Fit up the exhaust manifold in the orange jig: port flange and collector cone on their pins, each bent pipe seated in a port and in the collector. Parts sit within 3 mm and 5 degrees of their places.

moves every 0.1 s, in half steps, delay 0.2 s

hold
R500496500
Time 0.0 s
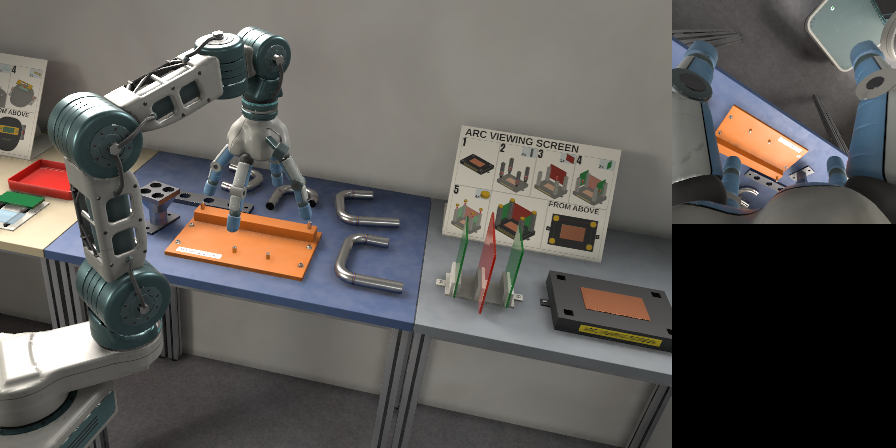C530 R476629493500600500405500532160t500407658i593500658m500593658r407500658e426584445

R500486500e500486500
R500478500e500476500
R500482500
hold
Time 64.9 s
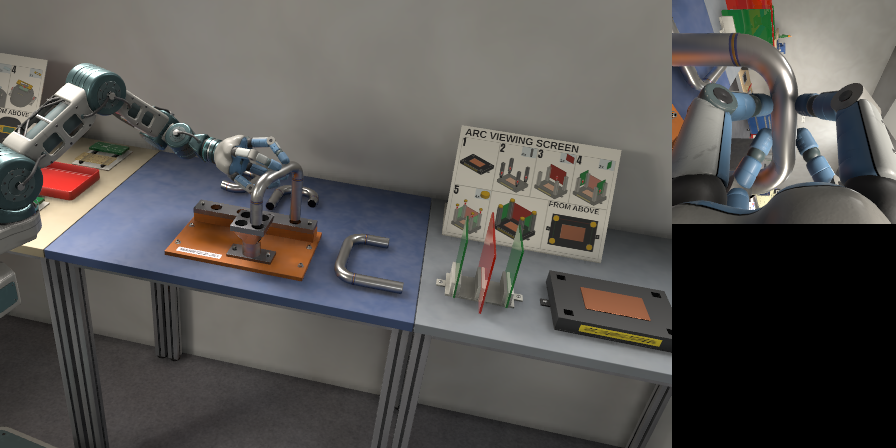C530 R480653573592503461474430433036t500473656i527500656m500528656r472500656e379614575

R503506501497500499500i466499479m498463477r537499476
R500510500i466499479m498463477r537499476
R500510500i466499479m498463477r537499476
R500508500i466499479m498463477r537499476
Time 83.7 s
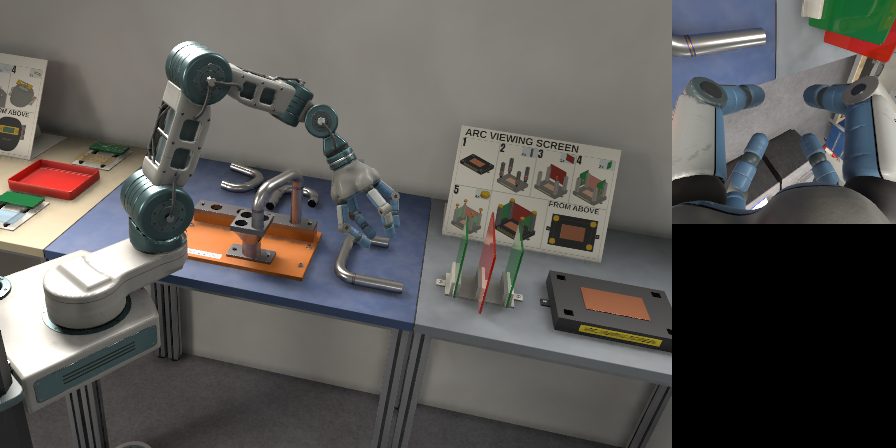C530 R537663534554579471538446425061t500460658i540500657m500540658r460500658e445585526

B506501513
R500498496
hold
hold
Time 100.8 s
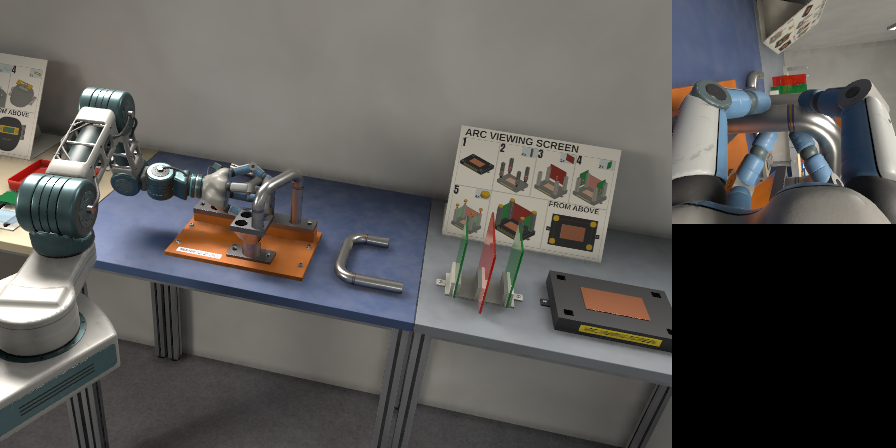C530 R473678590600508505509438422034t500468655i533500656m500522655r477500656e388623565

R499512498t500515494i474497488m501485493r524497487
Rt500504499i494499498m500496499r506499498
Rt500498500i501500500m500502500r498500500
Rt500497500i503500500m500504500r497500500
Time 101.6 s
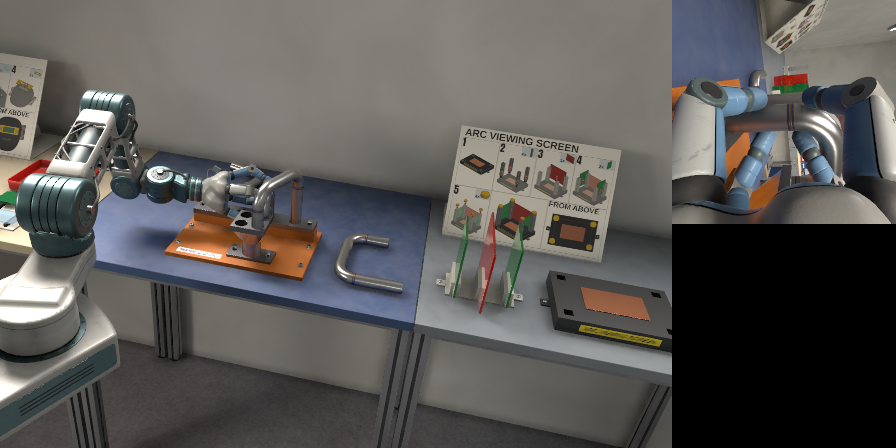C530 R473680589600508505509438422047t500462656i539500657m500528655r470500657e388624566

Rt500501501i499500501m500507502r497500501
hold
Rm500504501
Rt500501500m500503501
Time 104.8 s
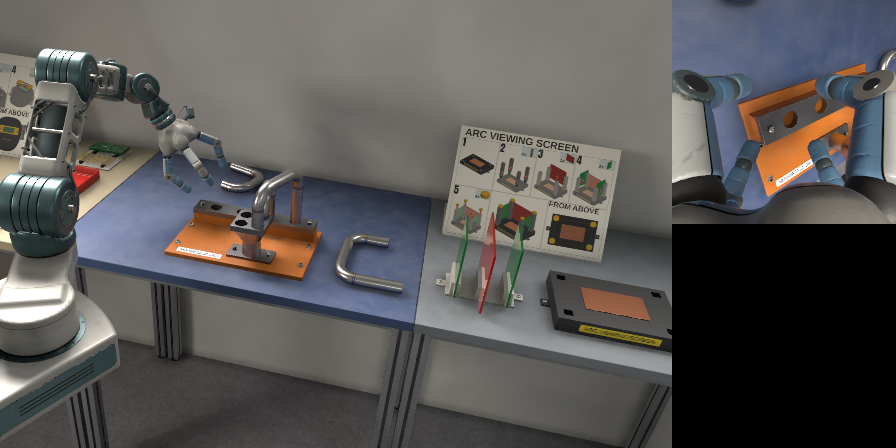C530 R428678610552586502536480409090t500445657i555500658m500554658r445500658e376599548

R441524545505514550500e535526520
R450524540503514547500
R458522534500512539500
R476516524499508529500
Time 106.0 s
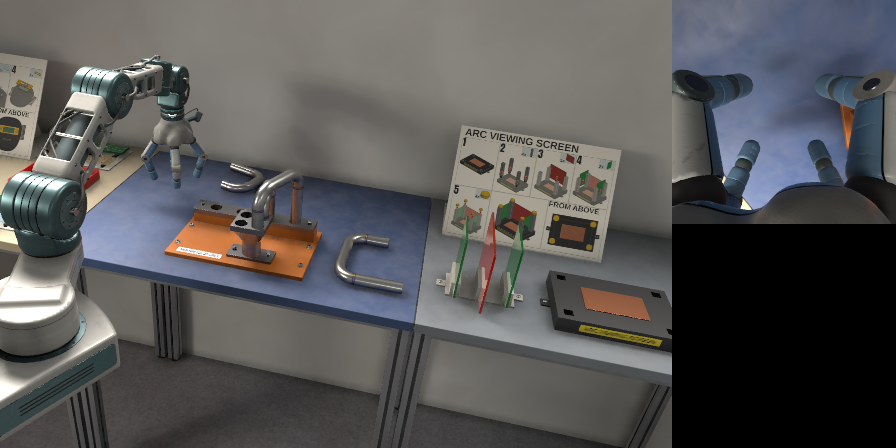C530 R408686624501600500527500404090t500445657i555500658m500554658r445500658e390609555

B531500496
R504504505499500503500 B543500495
B549500494
B549500494
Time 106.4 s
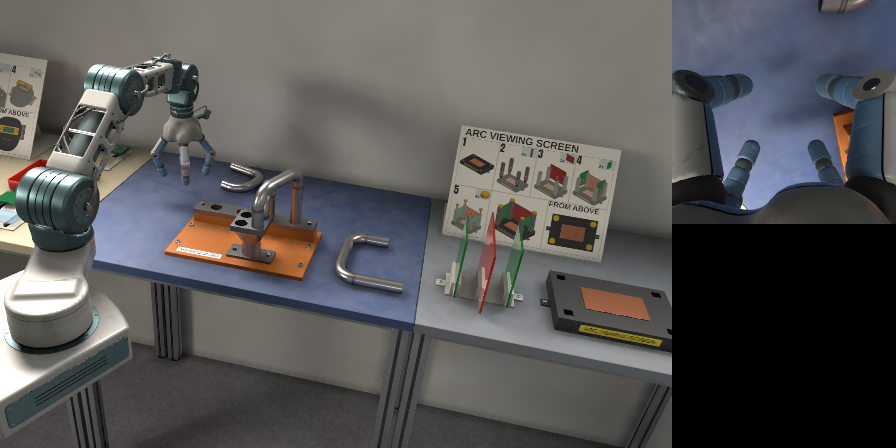C530 R415686632500600500526500403090t500445657i555500658m500554658r445500658e395609561

B542500495
B529500496
B513500498
hold
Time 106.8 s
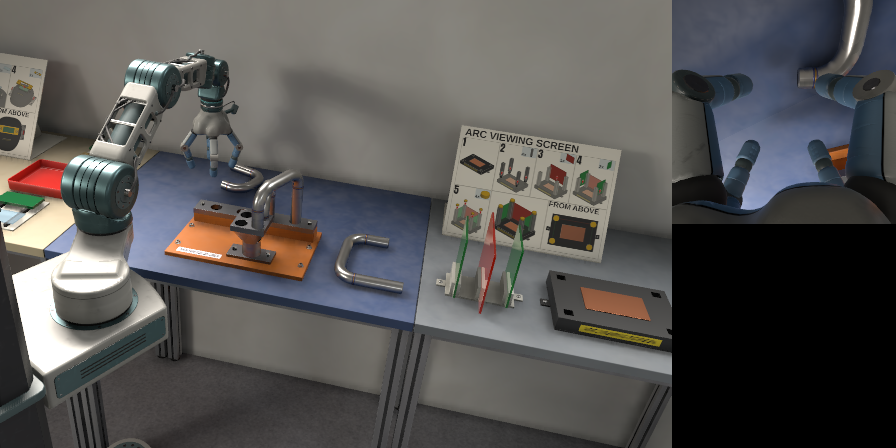C530 R430686648499600500524500403090t500445657i555500658m500554658r445500658e409609577

hold
hold
hold
hold
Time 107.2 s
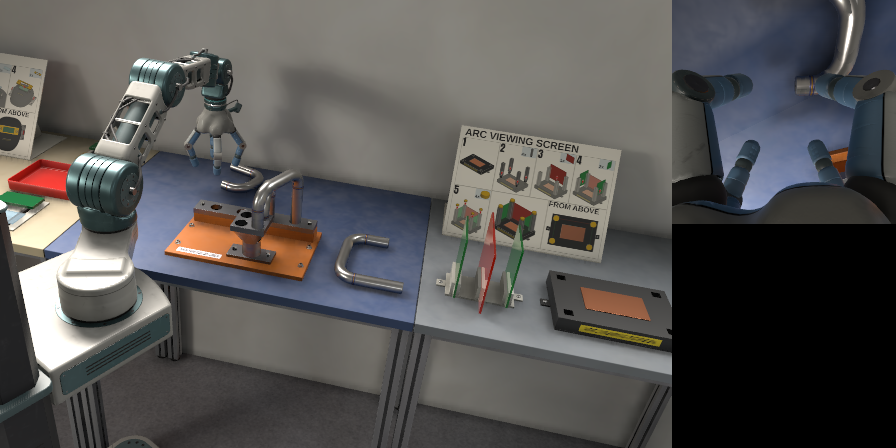C530 R431686649500600500524500403090t500445657i555500658m500554658r445500658e412609580

hold
hold
R503514501
R503528501
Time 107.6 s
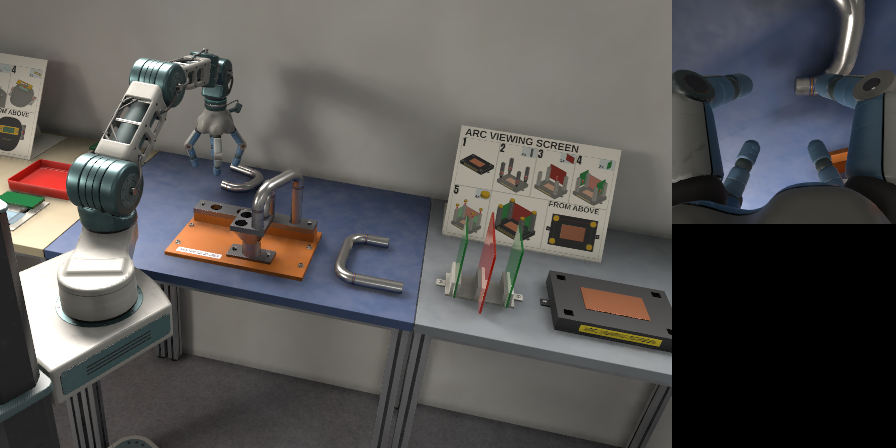C530 R431686649500600500524500403090t500445657i555500658m500554658r445500658e412609580

R503534501
R503530501
R503518501
R501506502
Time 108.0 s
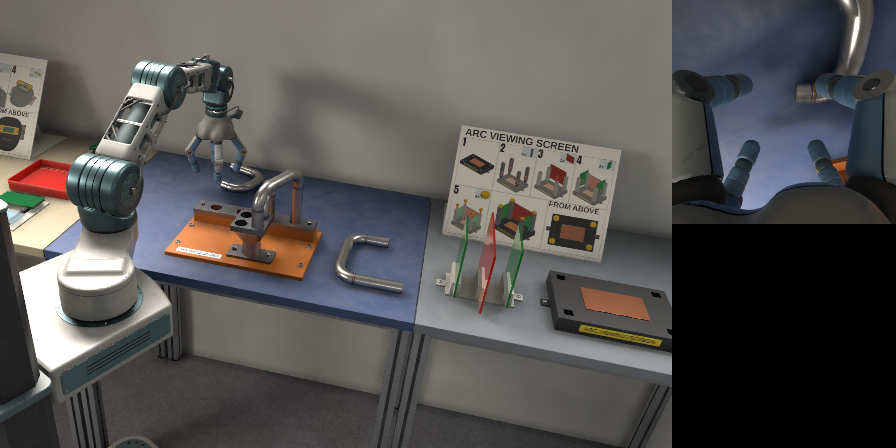C530 R432691649500600500524500403090t500445657i555500658m500554658r445500658e412611581

hold
hold
hold
R501510502
R502520504
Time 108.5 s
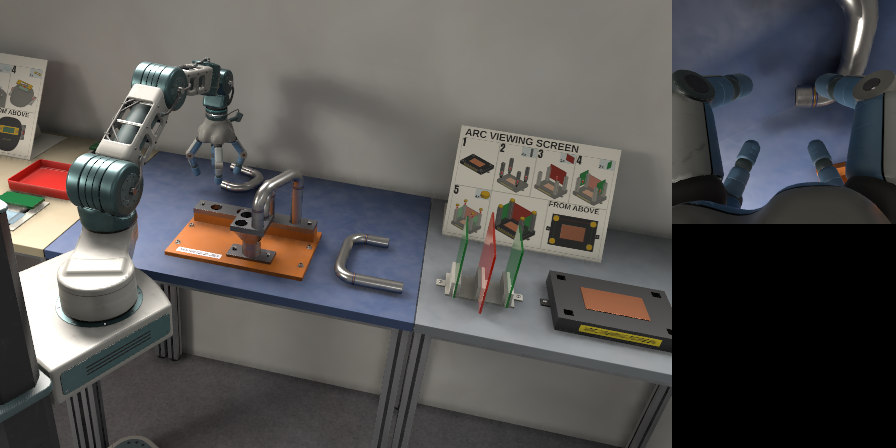C530 R432693649500600500524500403090t500445657i555500658m500554658r445500658e412612581

R502530504
R503536501
R499536498
R498530495
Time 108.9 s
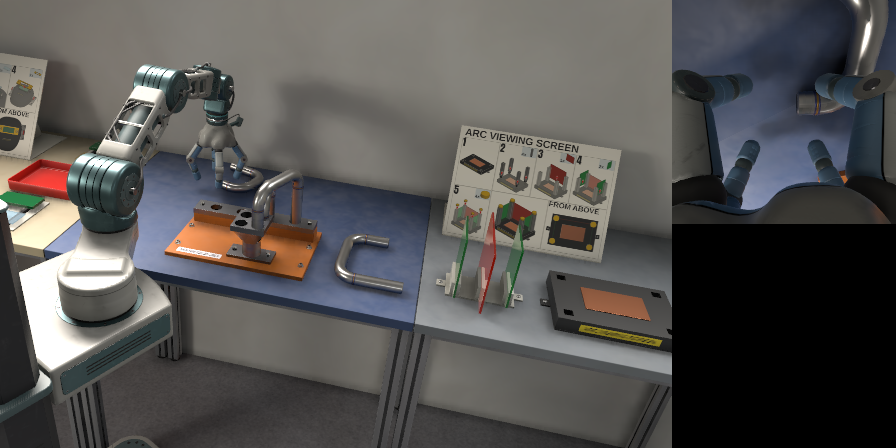C530 R432697650500600500524500403090t500445657i555500658m500554658r445500658e413613583

R489518485
R485508476
R482500469
R478500466499500498500
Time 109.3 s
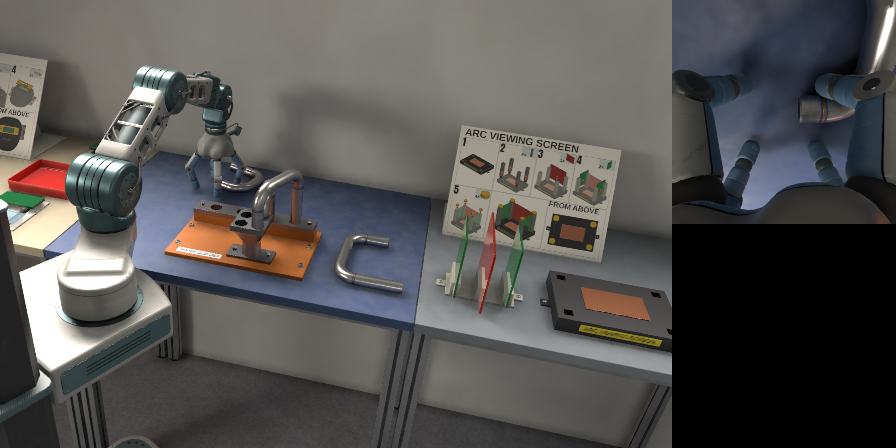C530 R431703648500600500524500403090t500445657i556500658m500554658r445500658e412614583

R478500466
R479502468i498500500
R482500469500502500500
R482498469
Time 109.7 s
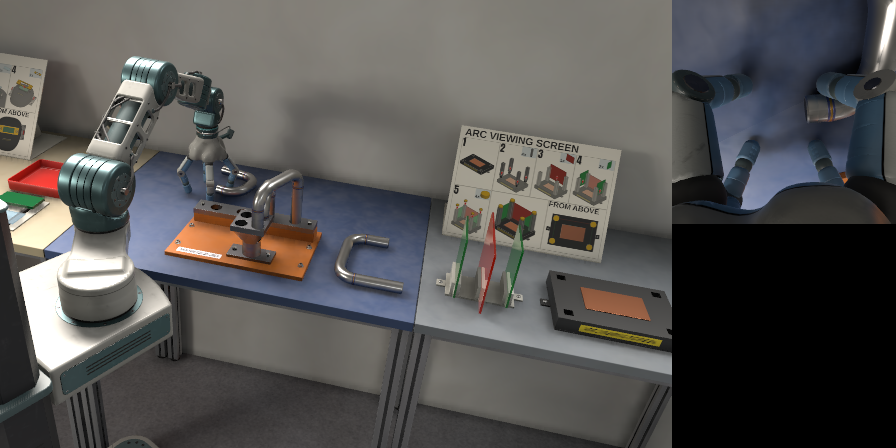C530 R426703641500600500524500403090t500445657i556500658m500554658r445500658e408608578

R481492471i497500500
R485484476
R493468488i497500499
R500454500t500506500i499500500m500494500r506500500
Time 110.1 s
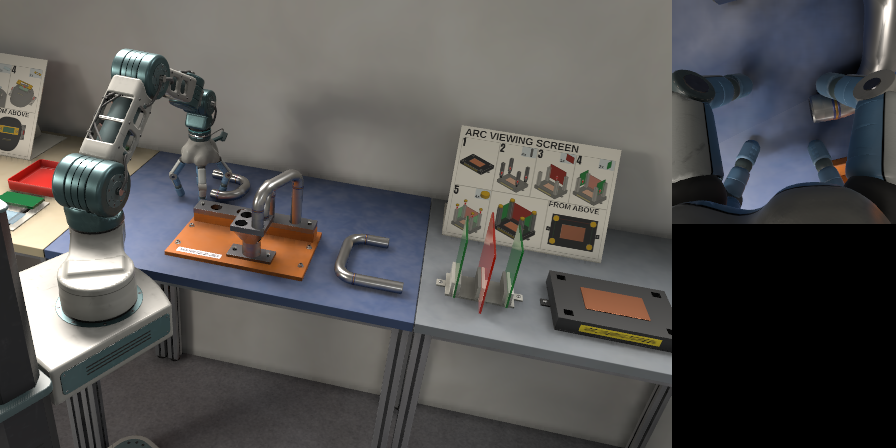C530 R423702635500600501524501403090t500445657i556500658m500554658r445500658e405603574

R514456516501502502500t500512500i501500500m500488500r512500500
R527470527502504504500t500512500m500488500r512500500
R542486541502506505500t500502499i494500499m500496499r504500499
R552496549502508505500t500510497i476500496m500483495r517500495
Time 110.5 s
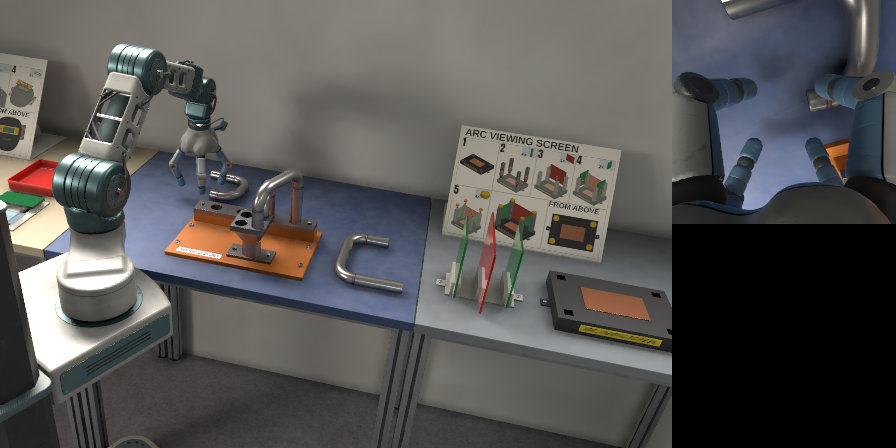C530 R424694636500600501523501403075t500453658i555500658m500547658r452500658e404600571

R558500553503508507500t500504500i490500500m500496500r504500500
R559500555503508507500t500503501
R556498552505508507500t500500501i499500501m500499501r500500501
R549498546505508507500t500499501i498500501m500502501r498500501
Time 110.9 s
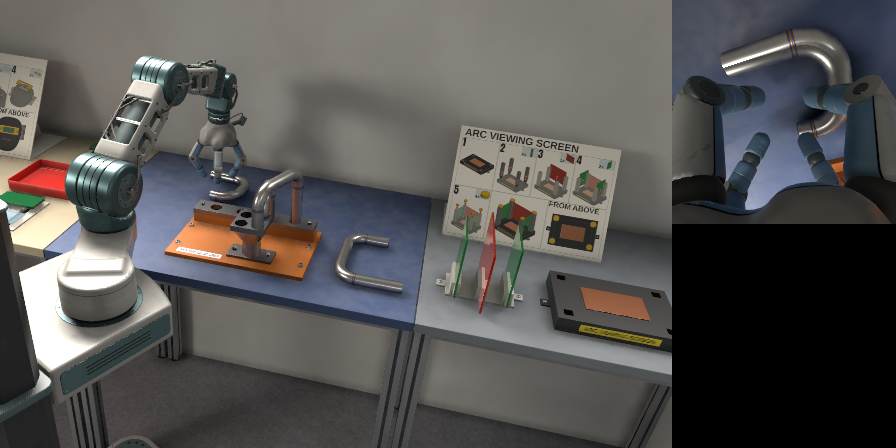C530 R434693646496600502517503402057t500461656i541500656m500537656r463500656e414607578

R539500533504506505500m500502500
R526502519502504505500
R510502509502502504500
hold
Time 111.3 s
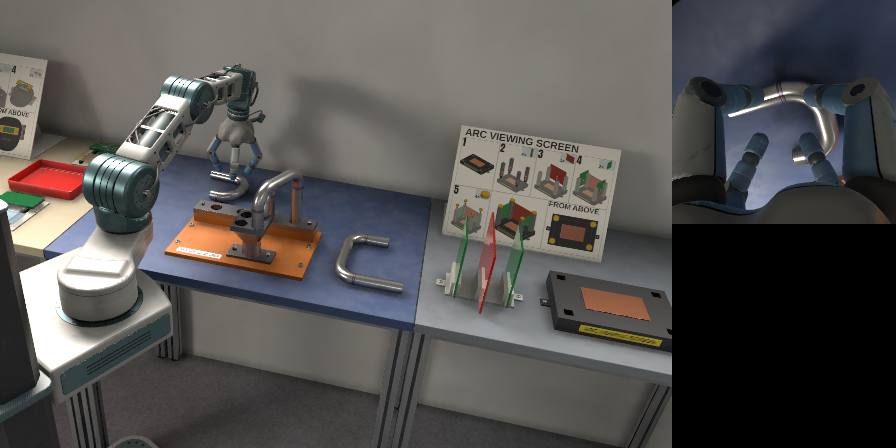C530 R443693655492600505512505401061t500460658i540500658m500539657r461500657e426619584

hold
hold
hold
R498500501502494499500
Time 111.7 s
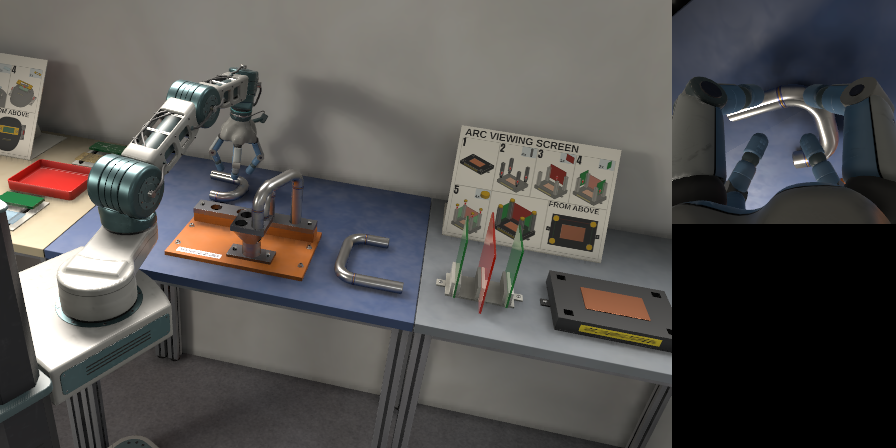C530 R444693656491599505512506401062t500459658i540500658m500540657r460500658e430621584

R495502504504488498500
R492504508504478498500
R492504508504472498500
R494504507504476498500
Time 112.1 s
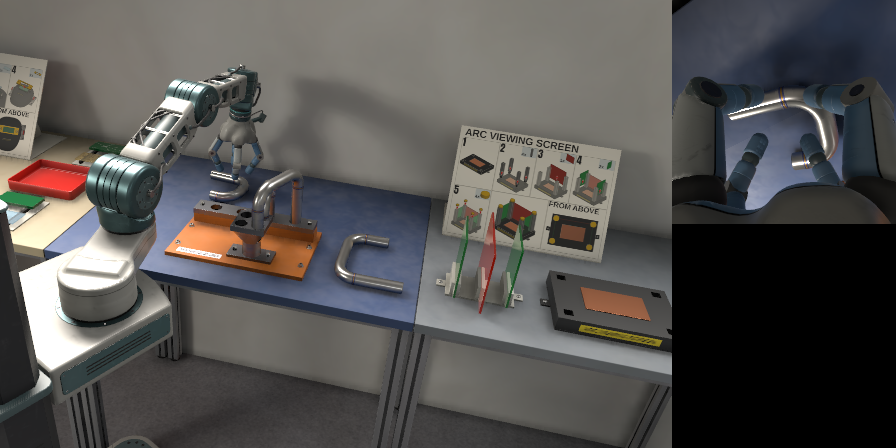C530 R443693656491599506518508402062t500459658i540500658m500540657r460500658e429621584

R495502504504484498500
hold
hold
R500500500
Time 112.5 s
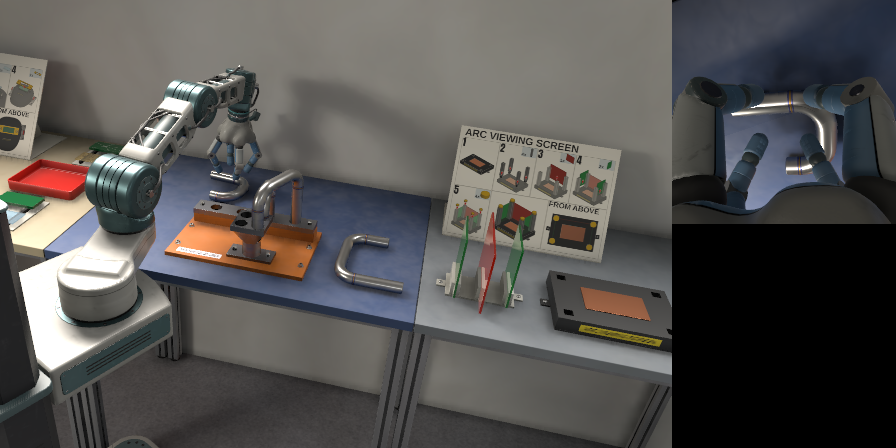C530 R442694657491599507533510406062t500459658i540500658m500540657r460500658e428621585

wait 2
R501508502
R500518504500498500500
R500528504
R500534504
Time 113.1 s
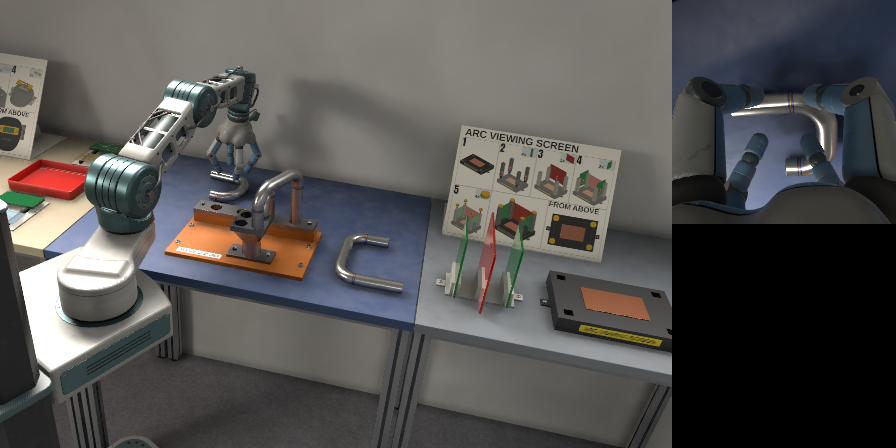C530 R442694658491599507533510406062t500459658i540500658m500540657r460500658e428622585

R499532503
R500528500
R500518500
hold
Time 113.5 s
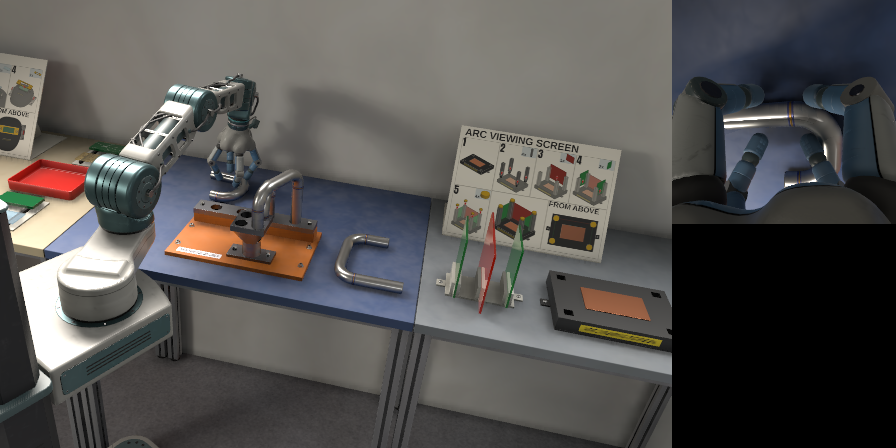C530 R442701658491599507534509406062t500459658i540500658m500540657r460500658e428625586

hold
Rt500506500i494500500m500497501r505500500
hold
Rt500506500i494500500r505500500
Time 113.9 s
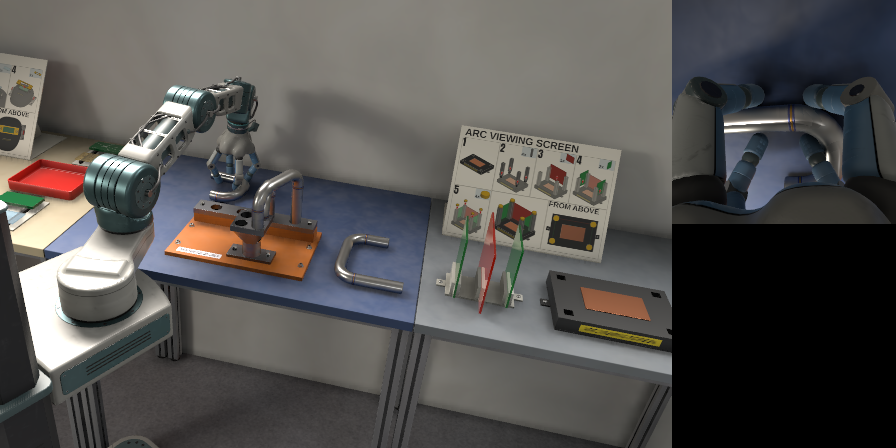C530 R442703658492599507533509406060t500460658i540500658m500539657r460500658e427625587

R501504502503500501500t500506500i499500500m500496501r505500500
Rt500506500m500495500r505500500
Rt500506500r505500500
Rt500501500m500494500r505500500
